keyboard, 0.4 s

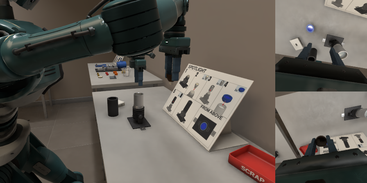R 111 127 572, 0 100 0, -33 0 94, 34. L 5 235 911, 0 100 0, 28 0 -96, 62. Base. Camera 419, 0 30 95, 100 0 0

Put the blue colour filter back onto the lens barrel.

R> x6 L> d3 f34 w60
